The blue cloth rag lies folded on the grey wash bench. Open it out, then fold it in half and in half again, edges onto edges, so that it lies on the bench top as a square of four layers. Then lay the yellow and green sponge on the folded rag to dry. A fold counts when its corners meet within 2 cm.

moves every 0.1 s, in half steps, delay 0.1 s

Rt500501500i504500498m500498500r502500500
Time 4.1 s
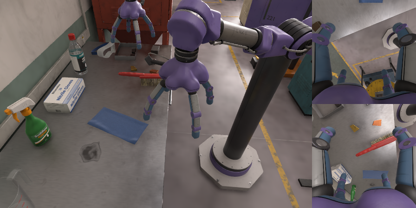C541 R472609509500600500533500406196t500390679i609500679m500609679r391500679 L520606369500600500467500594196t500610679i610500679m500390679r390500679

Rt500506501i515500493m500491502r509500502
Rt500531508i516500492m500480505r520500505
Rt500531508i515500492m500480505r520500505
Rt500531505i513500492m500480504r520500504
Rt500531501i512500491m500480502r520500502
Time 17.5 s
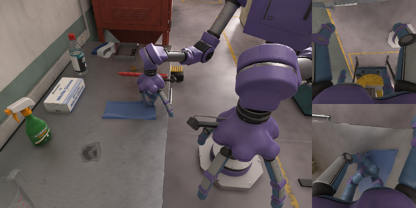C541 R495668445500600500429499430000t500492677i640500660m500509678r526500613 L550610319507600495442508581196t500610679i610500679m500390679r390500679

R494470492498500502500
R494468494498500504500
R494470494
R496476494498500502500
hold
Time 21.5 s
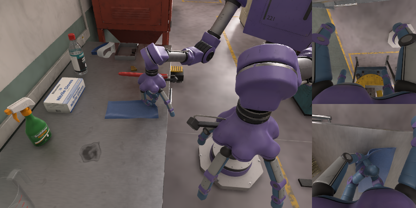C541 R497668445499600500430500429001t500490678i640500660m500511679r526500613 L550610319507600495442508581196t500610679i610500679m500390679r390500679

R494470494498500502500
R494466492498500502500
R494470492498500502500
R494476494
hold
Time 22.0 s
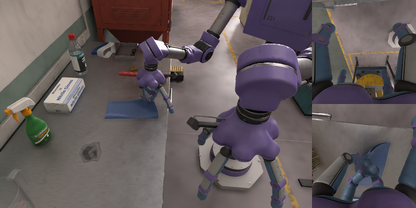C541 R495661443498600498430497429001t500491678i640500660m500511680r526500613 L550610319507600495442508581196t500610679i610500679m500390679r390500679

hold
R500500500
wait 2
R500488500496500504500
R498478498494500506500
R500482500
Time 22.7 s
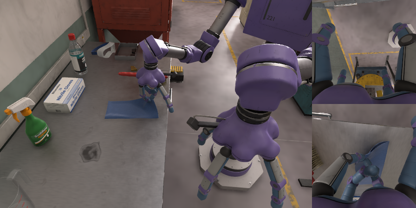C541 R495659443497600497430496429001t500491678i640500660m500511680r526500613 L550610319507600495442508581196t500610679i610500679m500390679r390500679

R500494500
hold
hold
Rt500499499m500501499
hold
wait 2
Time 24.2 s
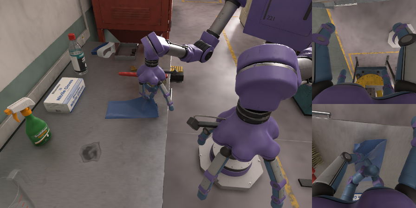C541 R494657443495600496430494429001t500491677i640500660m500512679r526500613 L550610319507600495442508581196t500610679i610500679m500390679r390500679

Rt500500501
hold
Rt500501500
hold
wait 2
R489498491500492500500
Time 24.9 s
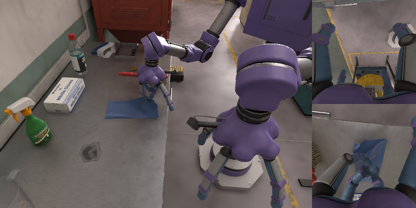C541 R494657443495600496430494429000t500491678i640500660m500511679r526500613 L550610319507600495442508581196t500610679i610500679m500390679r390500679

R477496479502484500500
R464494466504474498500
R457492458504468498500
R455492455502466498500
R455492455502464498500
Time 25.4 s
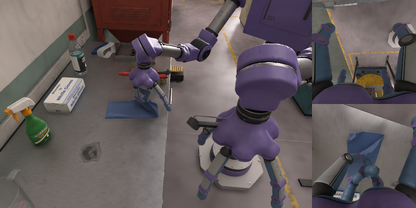C541 R486655435498600498445497416000t500491678i640500660m500511679r526500613 L550610319507600495442508581196t500610679i610500679m500390679r390500679

R461494454504464500500
R467494454504464500500
R475496455502464500500
R484498459500462500500
R492500460500462502500
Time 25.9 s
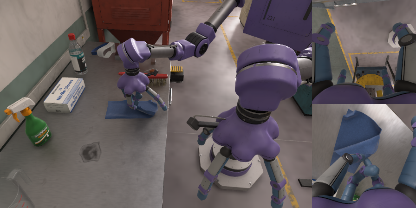C541 R477654424501600501475501403000t500491678i640500660m500511679r526500613 L550610319507600495442508581196t500610679i610500679m500390679r390500679

R498500462498464502500
R504502462498464502500
R508504461498464502500
R512506463500464502500
R514506465500464500500
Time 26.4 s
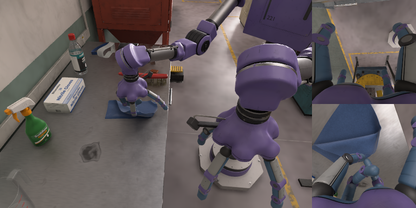C541 R478655414500600500509500400000t500491678i640500660m500511679r526500613 L550610319507600495442508581196t500610679i610500679m500390679r390500679

R518506467500464500500
R520508469498464500500
R526512468498464500500
R532516468500466502500
R540520468500466502500
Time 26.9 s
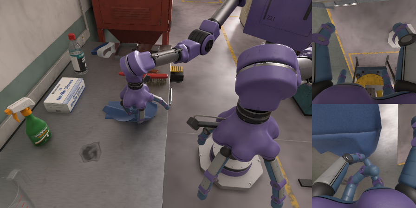C541 R483658405500600500541500409000t500491678i640500660m500511679r526500613 L550610319507600495442508581196t500610679i610500679m500390679r390500679

R546522469500466500500
R547522473500466500500
R547522477500468500500
R539520482500474500500
R527518486500482500500
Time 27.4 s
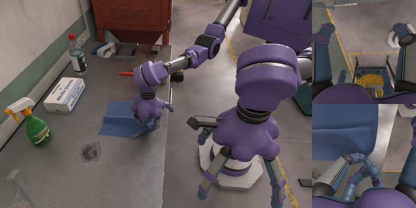C541 R495663398500600500567500426000t500491678i640500660m500511679r526500613 L550610319507600495442508581196t500610679i610500679m500390679r390500679

R521516489498488500500
R521514491500492500500
R514510495500496500500
hold
hold
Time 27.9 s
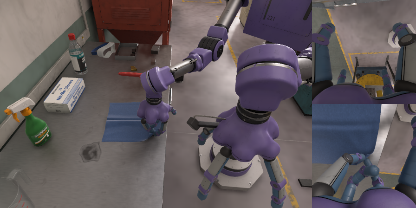C541 R500667395500600500573500432000t500491678i640500660m500511679r526500613 L550610319507600495442508581196t500610679i610500679m500390679r390500679

hold
Rt500485503m500508501
hold
Rt500485503m500508501
Rt500485501m500508500
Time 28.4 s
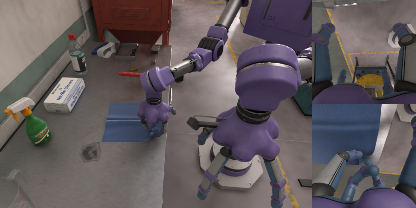C541 R499667396500600500573500432020t500478681i640500660m500517680r526500613 L550610319507600495442508581196t500610679i610500679m500390679r390500679

Rt500487501m500508500
Rt500493499m500508500
Rt500501497m500508500
Rt500504496m500507499
hold
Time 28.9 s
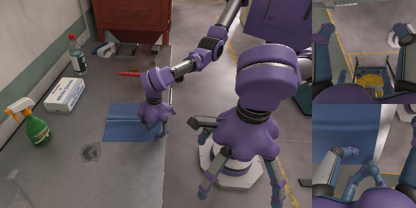C541 R499667396500600500573500432042t500467680i640500660m500528680r526500613 L550610319507600495442508581196t500610679i610500679m500390679r390500679

Rt500500499
Rt500499501
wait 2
R502478498
R502458498
R502450496
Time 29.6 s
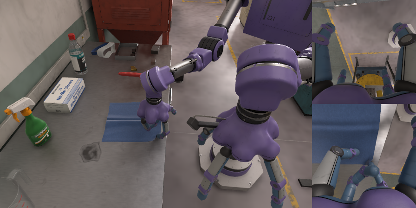C541 R500665396500600500573500432045t500468679i640500660m500532679r526500613 L550610319507600495442508581196t500610679i610500679m500390679r390500679

R502460496
R502476498
R502492500
hold
hold
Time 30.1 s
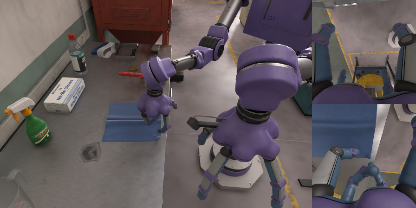C541 R500657395500600500573500432045t500468679i640500660m500532679r526500613 L550610319507600495442508581196t500610679i610500679m500390679r390500679

R504512494
R505528488
R509536485
R507534486500498500500
R505530490
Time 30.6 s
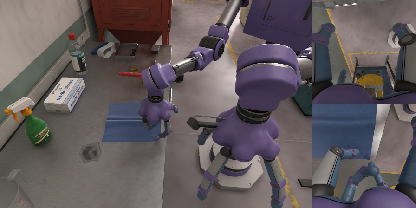C541 R501662392500600500573500432045t500468679i640500660m500532679r526500613 L550610319507600495442508581196t500610679i610500679m500390679r390500679

R504524494
R502520500
R500518500
R500512500
R500504500
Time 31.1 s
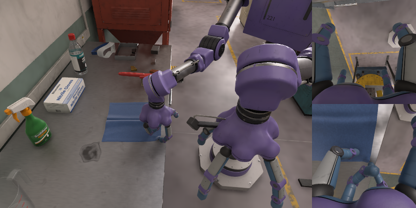C541 R502668391500600500574500432045t500468679i640500660m500532679r526500613 L550610319507600495442508581196t500610679i610500679m500390679r390500679

hold
hold
hold
Rt500511502m500492501
hold
Rt500511501m500492500
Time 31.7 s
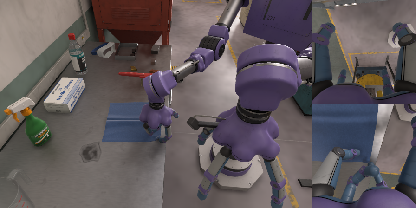C541 R502668391500600500574500432036t500474681i640500660m500529680r526500613 L550610319507600495442508581196t500610679i610500679m500390679r390500679

Rt500514498m500492500
Rm500492500
Rm500492499
Rm500492499
Rt500502499m500492499
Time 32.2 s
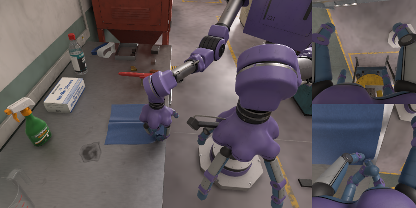C541 R502668391500600500574500432008t500490679i640500660m500517680r526500613 L550610319507600495442508581196t500610679i610500679m500390679r390500679

Rm500493499
Rt500502499
Rm500498500
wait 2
R492490506500502500500
R487480513
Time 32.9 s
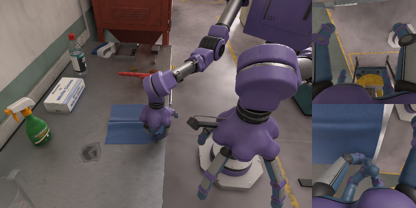C541 R502668391500600500574500432001t500491679i640500660m500511680r526500613 L550610319507600495442508581196t500610679i610500679m500390679r390500679

R483474515500502500500
R483472515
R483474515
R487480513500502500500
R492490506
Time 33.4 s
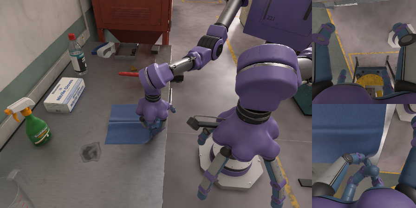C541 R498662395500600500573500431001t500491679i640500660m500511680r526500613 L550610319507600495442508581196t500610679i610500679m500390679r390500679

hold
hold
hold
R489496511500508500500
R477492521500516500500
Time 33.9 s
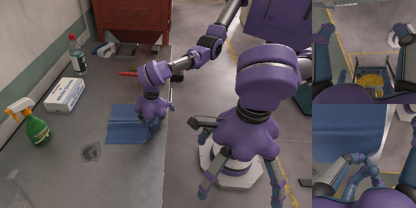C541 R497661396500600500572500431001t500491679i640500660m500511680r526500613 L550610319507600495442508581196t500610679i610500679m500390679r390500679

R466488534500526500500
R458486539500532498500
R453484545500534500500
R453484545500536500500
R461486544500536500500
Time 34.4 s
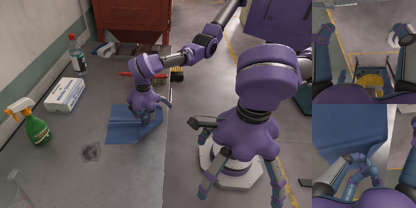C541 R488657405500600500554500416001t500491679i640500660m500511680r526500613 L550610319507600495442508581196t500610679i610500679m500390679r390500679

R465488544500536500500
R473492544500534500500
R478494541502534500500
R486498541502536498500
R492500541500536498500
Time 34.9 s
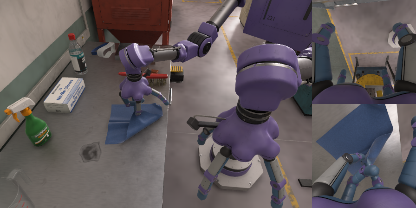C541 R480655416500600500524500403001t500491679i640500660m500511680r526500613 L550610319507600495442508581196t500610679i610500679m500390679r390500679

R498502542500536500500
R502502540500536500500
R506506538500536500500
R506506536502536500500
R508506534502536498500
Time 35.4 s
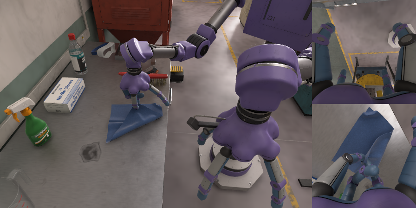C541 R480655427500600500490500400001t500491679i640500660m500511680r526500613 L550610319507600495442508581196t500610679i610500679m500390679r390500679

R510506531500534498500
R514508537500534500500
R521510543500532500500
R529512546500532498500
R533514548502532498500
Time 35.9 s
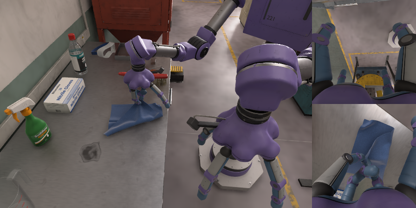C541 R483657437499600500460499409001t500491679i640500660m500511680r526500613 L550610319507600495442508581196t500610679i610500679m500390679r390500679

R530514540502528498500
R524512529500522498500
R513506515500512498500
hold
R500500500
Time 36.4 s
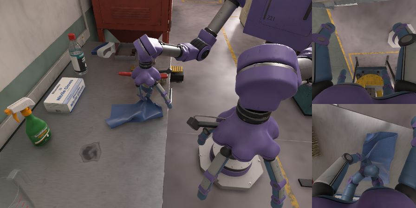C541 R490659446500600500440500420001t500491679i640500660m500511680r526500613 L550610319507600495442508581196t500610679i610500679m500390679r390500679

hold
hold
hold
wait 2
R516506503498504502500
R532512506498506504500
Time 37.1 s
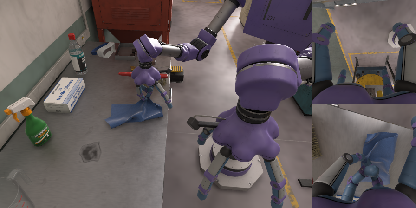C541 R490659446500600500440500420001t500491679i640500660m500511680r526500613 L550610319507600495442508581196t500610679i610500679m500390679r390500679

R543516508498508504500
R542516504498508502500
R540516496498508500500
R537516490498508500500
R533514486500506498500
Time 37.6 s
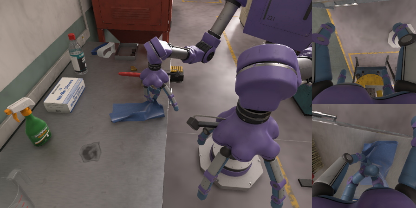C541 R500663446498600498435497424001t500491679i640500660m500511680r526500613 L550610319507600495442508581196t500610679i610500679m500390679r390500679

R529512482502504496500
R523512481504502496500
R519510483504500496500
R511504489
hold
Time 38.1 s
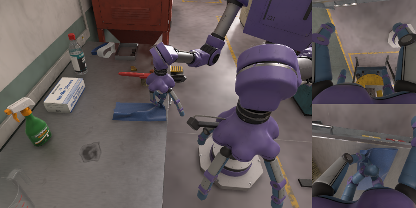C541 R507666442500600500433500426001t500491679i640500660m500511680r526500613 L550610319507600495442508581196t500610679i610500679m500390679r390500679

hold
hold
Rt500485503m500508501
hold
Rt500485503m500508501
Rt500485502m500508501
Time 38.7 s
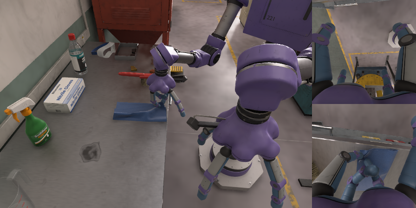C541 R508666441500600500433500426017t500480681i640500660m500516680r526500613 L550610319507600495442508581196t500610679i610500679m500390679r390500679

Rt500487501m500508501
Rt500492499m500508500
Rt500500497m500508500
Rt500504496m500508500
Rt500504497m500507499
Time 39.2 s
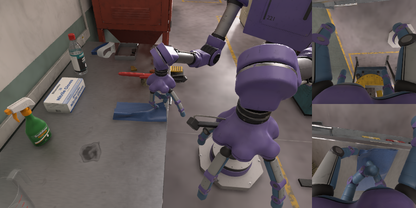C541 R508666441500600500433500426043t500465681i640500660m500527681r526500613 L550610319507600495442508581196t500610679i610500679m500390679r390500679

Rt500501499m500503498
hold
hold
R492484500
R482466499
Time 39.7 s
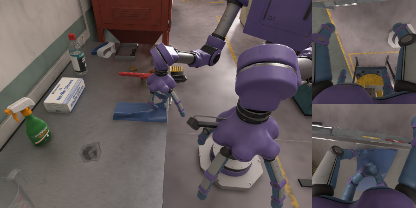C541 R508666441500600500433500426045t500468679i640500660m500532679r526500613 L550610319507600495442508581196t500610679i610500679m500390679r390500679

R472462498500496500500
R468472496502492500500
R472484494500480500500
R476492493500470500500
R474496496500466500500
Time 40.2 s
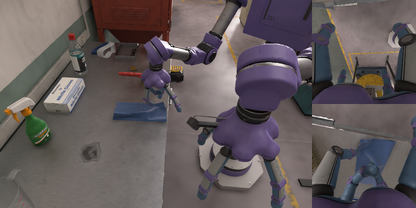C541 R501659441500600500438500421045t500468679i640500660m500532679r526500613 L550610319507600495442508581196t500610679i610500679m500390679r390500679

R467494492500464500500
R463494492500464500500
R461494492500464502500
R461494492498464502500
R461492492498464502500
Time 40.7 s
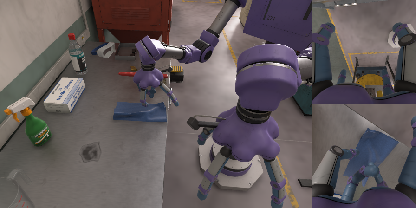C541 R492658439501600501467501406045t500468679i640500660m500532679r526500613 L550610319507600495442508581196t500610679i610500679m500390679r390500679

R463492492500464500500
R463494492500464500500
R463494490500466502500
R461494492500466502500
R461492492498464502500
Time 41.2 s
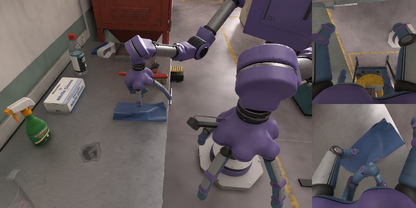C541 R482656437501600501500501400045t500468679i640500660m500532679r526500613 L550610319507600495442508581196t500610679i610500679m500390679r390500679

R461492492498464502500
R463494492500464502500
R463494490500464500500
R463494492500464500500
R461494492498464502500
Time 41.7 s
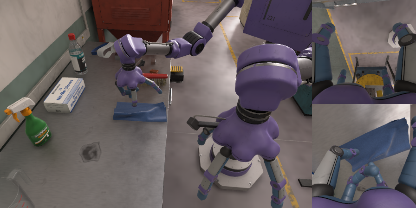C541 R472655435501600501532500405045t500468679i640500660m500532679r526500613 L550610319507600495442508581196t500610679i610500679m500390679r390500679

R463494492498464502500
R463494492500464502500
R463492492500466502500
R467494492500470502500
R476496495498478502500
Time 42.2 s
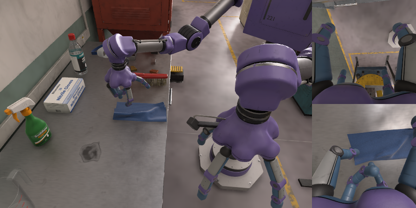C541 R462653433501600501561500421045t500468679i640500660m500532679r526500613 L550610319507600495442508581196t500610679i610500679m500390679r390500679

R484496497498484502500
R492498498
R496500498500498500500
hold
hold
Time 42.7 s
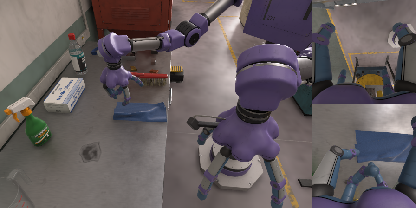C541 R458652432500600500571500429045t500468679i640500660m500532679r526500613 L550610319507600495442508581196t500610679i610500679m500390679r390500679

R502500500
Rt500507500m500492500
hold
hold
hold
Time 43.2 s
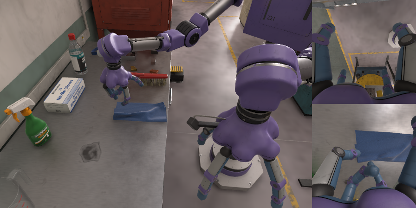C541 R458652432500600500571500429035t500473679i640500660m500527679r526500613 L550610319507600495442508581196t500610679i610500679m500390679r390500679

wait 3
Rt500501500
Rt500502499
hold
hold
R494520502500494500500
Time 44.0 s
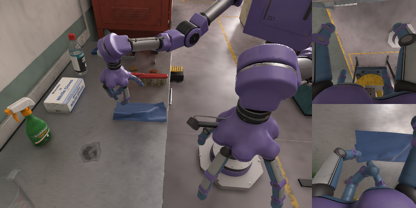C541 R458652432500600500571500429028t500477678i640500660m500525679r526500613 L550610319507600495442508581196t500610679i610500679m500390679r390500679

R488540503500486500500
R486554505500482500500
R486554505500480502500
R488544505500486502500
R492530502
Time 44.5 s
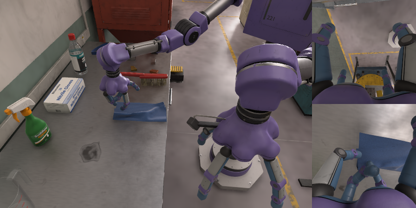C541 R456664433501600501580500439028t500477678i640500660m500525679r526500613 L550610319507600495442508581196t500610679i610500679m500390679r390500679

R496524500498498502500
R498522500
R500514500
hold
hold
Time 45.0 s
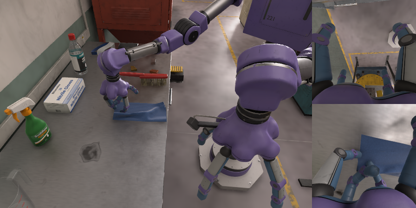C541 R455668433500600500581500441028t500477678i640500660m500524679r526500613 L550610319507600495442508581196t500610679i610500679m500390679r390500679

hold
R500502500t500509503m500492500
hold
Rt500512500m500492500
Rm500492499
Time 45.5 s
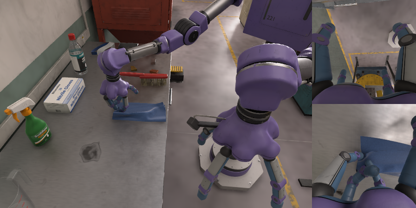C541 R455668433499600500580500441013t500486680i640500660m500518679r526500613 L550610319507600495442508581196t500610679i610500679m500390679r390500679

Rt500504498m500492499
Rt500502499m500495500
hold
R500502500t500502499
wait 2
R502492502
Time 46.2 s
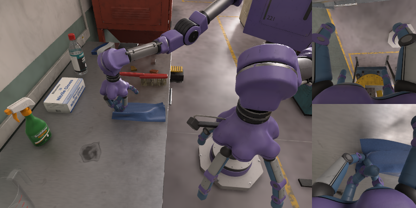C541 R455668433500600500580500441000t500491679i640500660m500511679r526500613 L550610319507600495442508581196t500610679i610500679m500390679r390500679

R506480506
R508472506t500501499
R506470506
R506474506
R506478506
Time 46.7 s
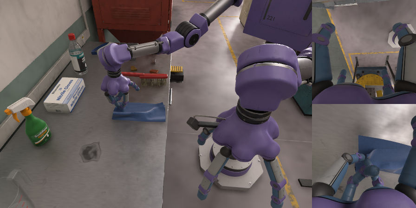C541 R457663434499600500580500441001t500491678i640500660m500511679r526500613 L550610319507600495442508581196t500610679i610500679m500390679r390500679

hold
R500496500
hold
hold
hold
